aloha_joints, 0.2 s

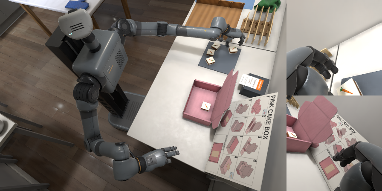R joints 3 42 30 123 77 -83 -21, 510 -377 987, 28 19 -94, 77 53 34, 96, tips 16 -13 122, 29 106 124, 6 107 125, -13 40 67. L joints 42 46 -22 64 30 -53 31, 762 458 875, 20 6 -98, -94 -29 -20, 58, tips 17 -10 124, 27 -84 125, 6 -84 125, -13 -40 67. Torso joints 581. Base. Camera 563 -433 1768, -28 37 -89, 93 32 -17
[0.726, 0.796, -0.381, 1.116, 0.527, -0.919, 0.538, 0.60, 0.017, -0.010, 0.124, 0.027, -0.084, 0.125, 0.006, -0.084, 0.125, -0.013, -0.040, 0.067, 0.049, 0.730, 0.523, 2.141, 1.351, -1.451, -0.361, 1.00, 0.016, -0.013, 0.122, 0.029, 0.106, 0.124, 0.006, 0.107, 0.125, -0.013, 0.040, 0.067, 0.581, 0.000, 0.000, 0.000]

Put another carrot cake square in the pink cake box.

[0.755, 0.745, -0.410, 0.990, 0.503, -0.831, 0.532, 0.60, 0.017, -0.009, 0.124, 0.026, -0.084, 0.125, 0.006, -0.084, 0.125, -0.013, -0.040, 0.066, 0.047, 0.729, 0.525, 2.144, 1.352, -1.452, -0.360, 1.00, 0.016, -0.013, 0.122, 0.029, 0.106, 0.124, 0.006, 0.107, 0.125, -0.013, 0.040, 0.067, 0.581, 0.000, 0.000, 0.000]
